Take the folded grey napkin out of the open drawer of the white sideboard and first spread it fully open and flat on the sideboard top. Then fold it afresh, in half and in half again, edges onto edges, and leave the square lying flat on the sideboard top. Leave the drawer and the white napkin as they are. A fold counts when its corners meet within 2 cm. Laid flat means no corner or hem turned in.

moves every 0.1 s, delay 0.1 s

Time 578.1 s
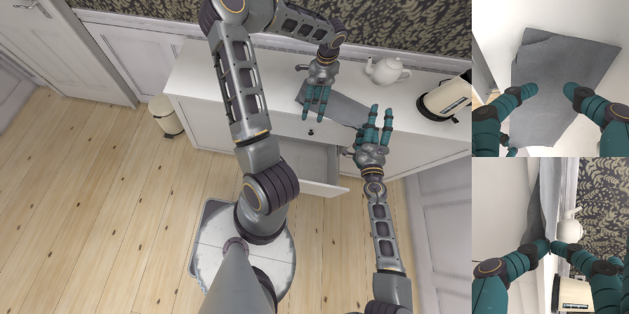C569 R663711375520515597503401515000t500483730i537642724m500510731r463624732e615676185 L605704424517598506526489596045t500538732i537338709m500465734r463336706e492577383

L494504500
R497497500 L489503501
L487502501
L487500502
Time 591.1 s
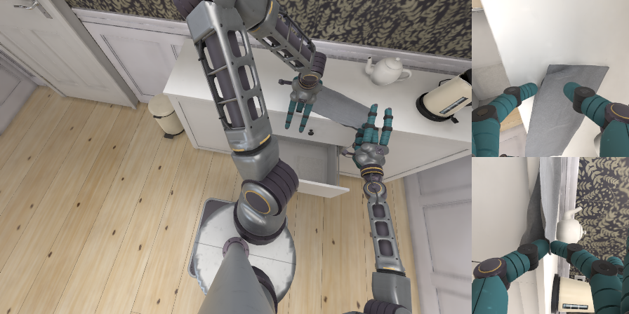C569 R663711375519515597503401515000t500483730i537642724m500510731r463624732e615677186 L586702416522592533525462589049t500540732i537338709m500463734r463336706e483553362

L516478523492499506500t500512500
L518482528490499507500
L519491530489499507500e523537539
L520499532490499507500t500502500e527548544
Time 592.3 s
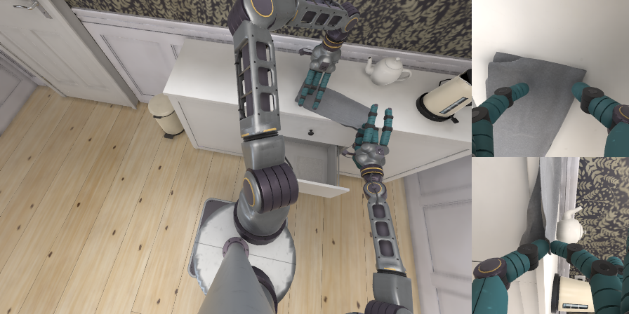C569 R663711374520515597503401515000t500483730i537642724m500510731r463624732e615676185 L601706442499600501527499596078t500554732i537338709m500448734r463336706e508585390

hold
L499498499
R499498499
hold
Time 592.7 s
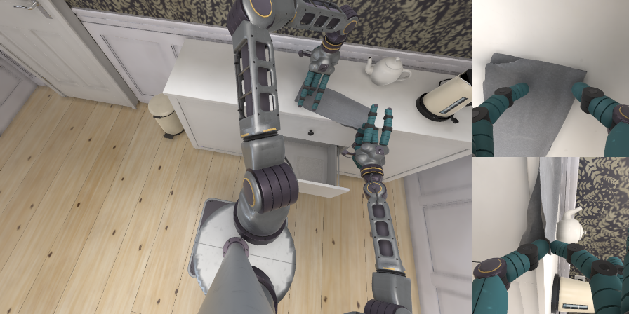C569 R663711375519515597503401515000t500483730i537642724m500510731r463624732e615677185 L601707442499600502527498596078t500554732i537338709m500448734r463336706e508585390

hold
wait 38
L499499499
L498503498
L497507497
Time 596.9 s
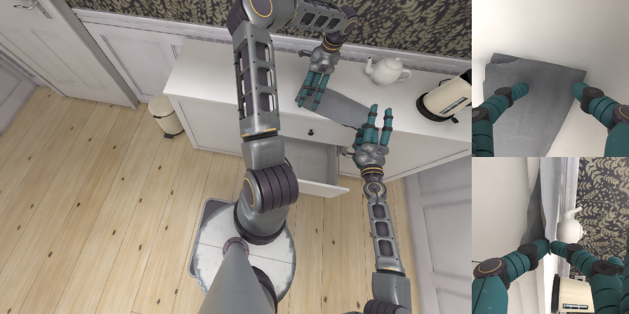C569 R663712375519515597503401515000t500483730i537642724m500510731r463624732e615677185 L601707443500600502527498596078t500554732i537338709m500448734r463336706e508585390

L497509497
L498509498
L498507498
R499498500 L499506499
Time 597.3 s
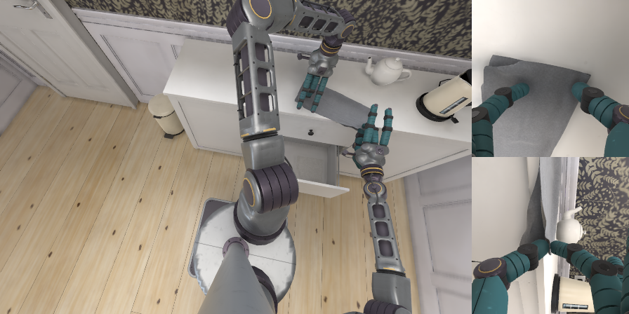C569 R663711375519515597503401515000t500483730i537642724m500510731r463624732e615677185 L601710442499600502527499596077t500554732i537338709m500449733r463336706e508587391

L499504500m500498502
L499503500
Lm500497503
hold
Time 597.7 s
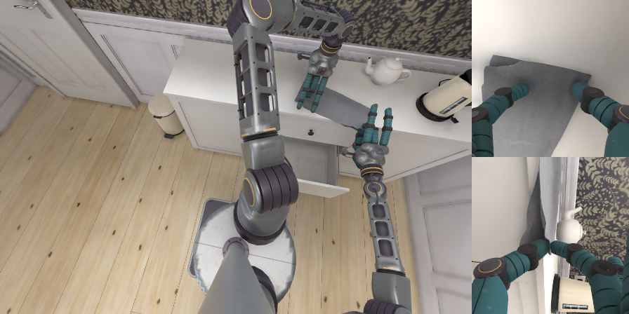C568 R663711375519515597503401515000t500483730i537642724m500510731r463624732e615677186 L601710442499600501527499596077t500554732i537338709m500449733r463336706e508587391

hold
hold
Lm500496502
hold
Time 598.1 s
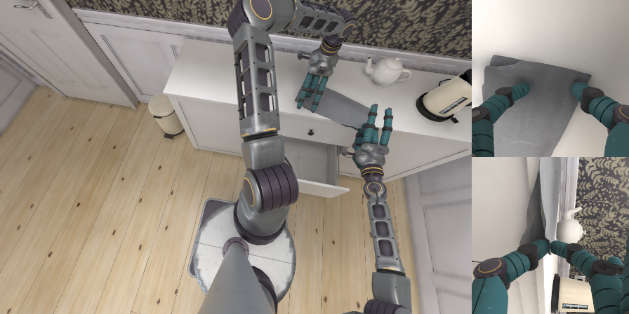C568 R663711375519515597503401515000t500483730i537642724m500510731r463624732e615677186 L601710442499600500527500596077t500554732i537338709m500450734r463336706e508587391

hold
Lm500495502
hold
hold
hold
Lm500494502
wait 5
Rm500490496 Lm500493503
hold
hold
Lm500493502
hold
hold
hold
hold
Lm500492501
hold
hold
hold
L498504498
hold
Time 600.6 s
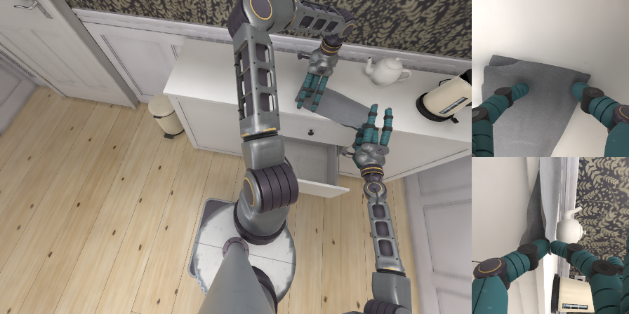C569 R663711375519515597503401515000t500483730i537642724m500510731r463624732e615677186 L601710442499600501527500596078t500555732i537338709m500448734r463336706e508587391

hold
hold
hold
hold
hold
Lm500492503
hold
hold
hold
hold
hold
Lm500491502
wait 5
L497504494
L495503490502499500500
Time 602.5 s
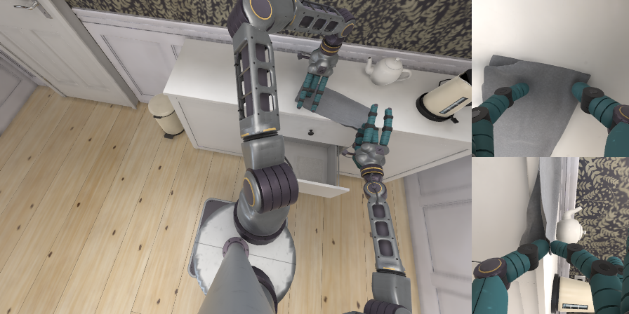C569 R663711375519515597503401515000t500483730i537642724m500510731r463624732e615677186 L601710442499600500527500596078t500555732i537338709m500448735r463336706e508587391

L492503486
L490503483502499499500
L489502482
L490503481501499500500
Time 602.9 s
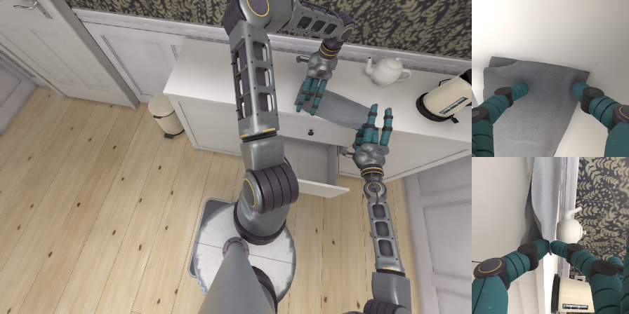C569 R663711375519515597503401515000t500483730i537642724m500510731r463624732e615677186 L598710436499600501526499597079t500555732i537338709m500448735r463336706e505584389

L490503481
L490503482501499500500
L489503482501498499500m500493501
L489502481
